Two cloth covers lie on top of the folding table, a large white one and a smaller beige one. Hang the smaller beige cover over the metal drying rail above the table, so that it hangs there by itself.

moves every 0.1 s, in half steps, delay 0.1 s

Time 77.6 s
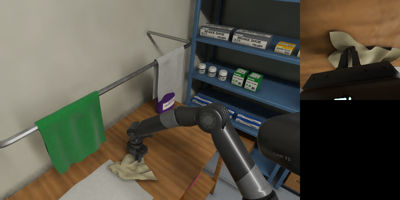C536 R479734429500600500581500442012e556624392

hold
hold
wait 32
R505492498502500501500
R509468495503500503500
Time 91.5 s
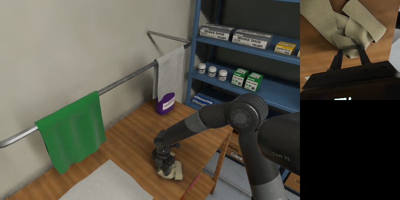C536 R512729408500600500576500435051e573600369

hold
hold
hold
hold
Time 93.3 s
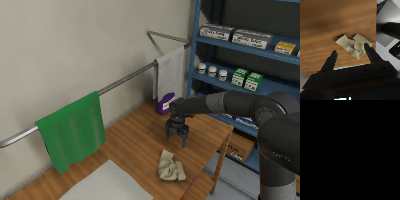C536 R531697430500600499576500435085e588592361

hold
hold
R488516504500492500503
R477532508500484500494
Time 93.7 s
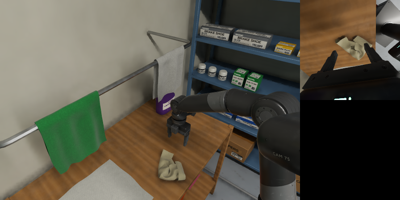C536 R532697431500600500576500435085e588592361

R469548511500476500500
R462556514502470501491
R456566518500466500500
R456568518500464500492
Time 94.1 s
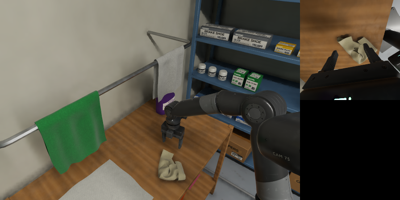C536 R524708434500600500587500451077e585597370

R463562515502468501500
R471554512502474501500
R481550505500484500500
R488548504
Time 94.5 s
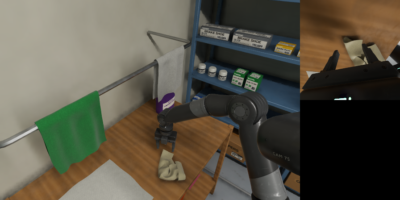C536 R517721437501600500596499472073e579605381

R495548502
R499548502501500503500
R500544500
R500536500500500500500
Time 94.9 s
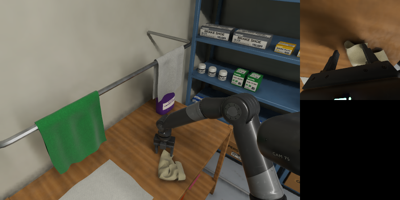C536 R516732437500600500596500473073e576610387

R499522497
R501514498
hold
hold
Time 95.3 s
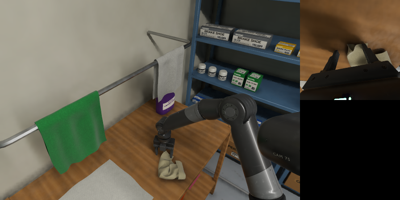C536 R516734437501600499596499473073e575611388

hold
R501512498501500503460
R501512498501500503460
R501512498500500504460
hold
R498512499501500503460
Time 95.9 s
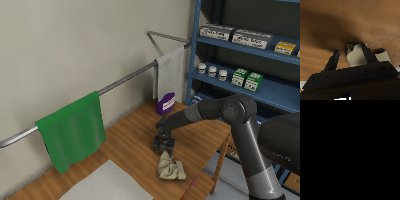C536 R516734437501600499596498473066e575612388

R498512499501500503460
R498512499500500504460
R498512499502502505490
R498512499503502503490
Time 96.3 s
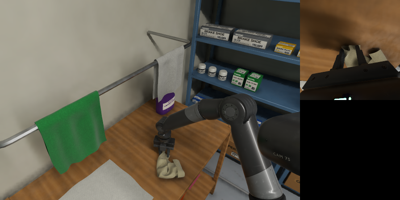C536 R516734437501600499596499473031e575612388

R501514498501500503490
R503514499499500502492
R501514498500500500494
R501514498500500500494
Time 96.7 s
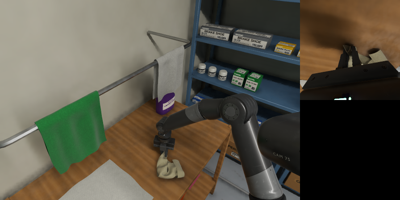C536 R516734437500600500596500473008e576611388

hold
hold
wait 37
R501494492501502503500e498488484
R502470486503504503500e506474470
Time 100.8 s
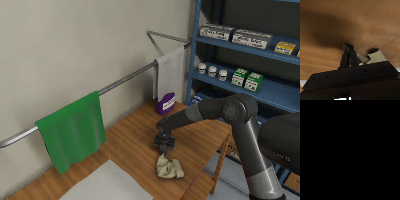C536 R516734437500600499596500473005e576611388

R501444481505504504495
R504428480506506507500
R503424477506506507500
R504424476506506507500
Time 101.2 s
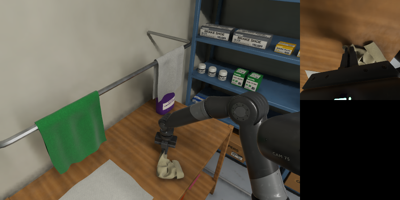C536 R517722433496600503595505469004e579604380

R503416471507508509500
R501408466509512515500
R501402461510514517500
R499400461510514517500
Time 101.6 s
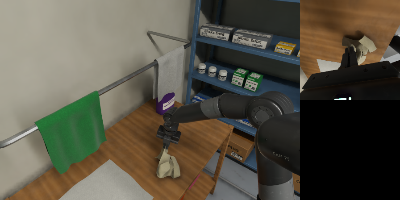C536 R517706427489599509592514464003e586594364

R500400463510512517500
R499400465510512517500
R497396466510514517500
R496394472509514519500
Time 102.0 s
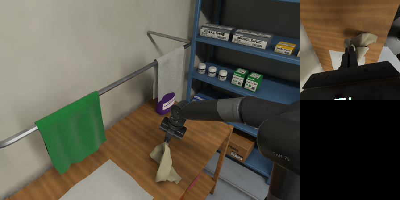C536 R517681418476595520585531456003e592586340

R494394478509510519500
R492394484510506517500
R488392486510504517500
R489390491509504519500
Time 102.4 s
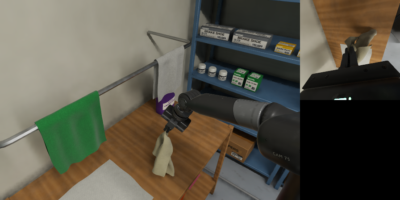C536 R515657414465589529576545454003e595584320

R487390495509506519500
R487390495510506517500
R487390495512504518500
R487390495511504520500
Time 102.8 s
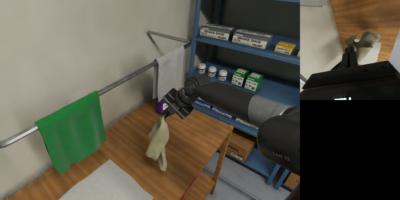C536 R513633412455581537568558455003e597585309

R486390496509504519500
R486390496509504519500
R487390495511506520500
R487390495512506518500
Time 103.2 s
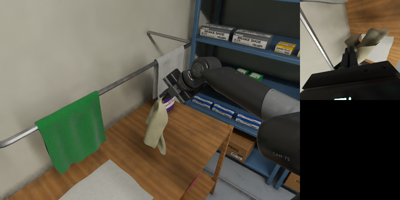C536 R510609411446571545557570458003e598586304

R487394495510504517500
R488402497508504516500e493500497
R492420499507504514500
R494440498506502511500
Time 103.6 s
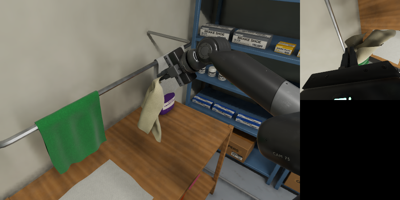C536 R508589410440562551548578461003e598586303

R496468498
hold
hold
hold
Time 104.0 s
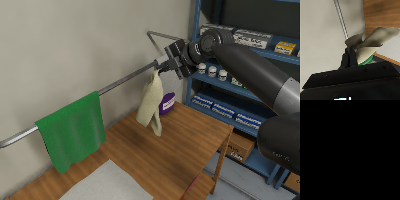C536 R507581410438558553544582462003e598586303

hold
hold
hold
hold
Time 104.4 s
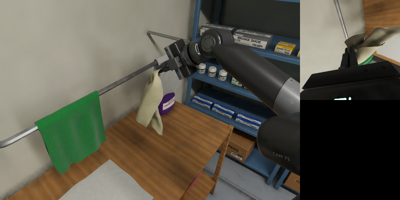C536 R507581410438558553544582462003e598586303

hold
hold
hold
hold
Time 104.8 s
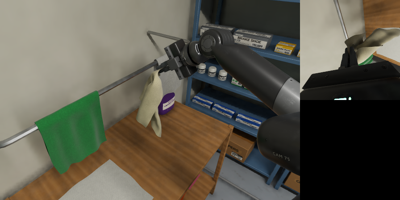C536 R507581410438558553544582462003e598586303

hold
hold
hold
hold
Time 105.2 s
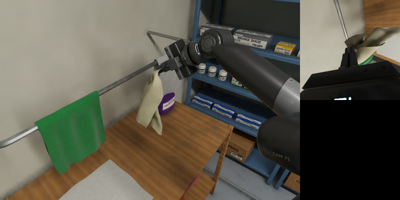C536 R507582410438558553544582462003e598586303

hold
hold
hold
hold
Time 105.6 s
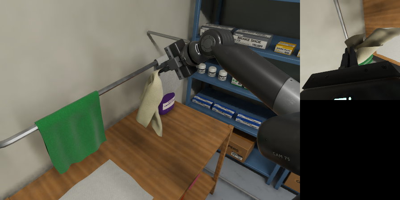C536 R507582410438558553544582462003e598586303

hold
hold
hold
hold
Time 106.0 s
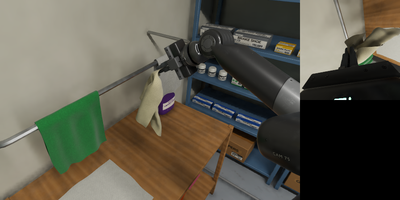C536 R507581410438558553544582462003e598586303

hold
hold
hold
hold
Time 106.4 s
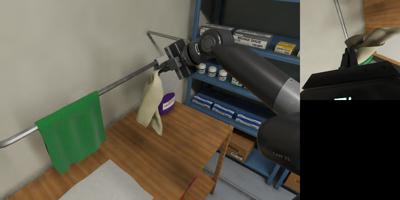C536 R507582410438558553544582462003e598586303

hold
hold
hold
hold
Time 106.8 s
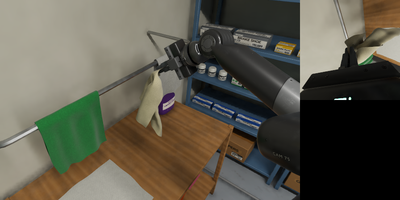C536 R507582410438558553544582462003e598586303

hold
hold
hold
hold
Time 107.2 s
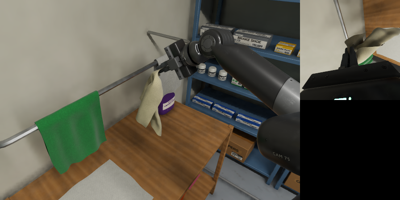C536 R507582410438558553544582462003e598586303

hold
hold
R499494502501502503500
R494476508506502507500
R489452515511500511500
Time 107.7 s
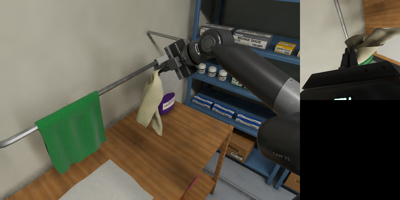C536 R507581410438557553543582462003e598586303

R485428524515500517500
R481410531519500523500
R476398536521500526500
R473392539523500527500
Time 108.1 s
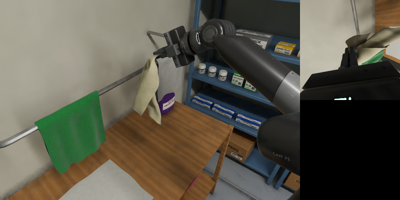C536 R504567415432544558533590471003e597585307

R466394544525500528500
R460398548526500531500
R453406550526500531500
R448414552526500531500
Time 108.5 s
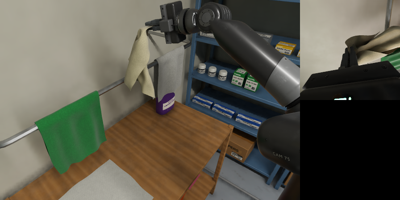C536 R498547423426523564518597485003e595584319

R440422555525500532500
R435428557527500533500
R432438558528500531500
R432454558525500528500
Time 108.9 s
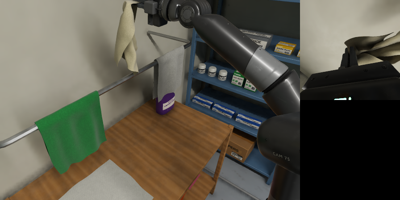C536 R485528436425491565493600506003e590586338

R431488556513498516500
R429522555501498503500
R437550552493500491500
R447570543488500486500
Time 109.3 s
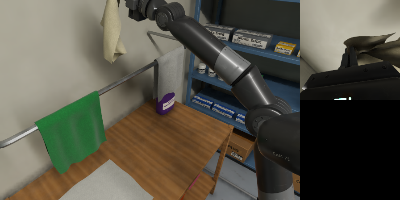C536 R472523447426476563481597515003e577592355

R469578526481500488500
R486584514472502488500
R504580495468502489500
R514584486468500489500
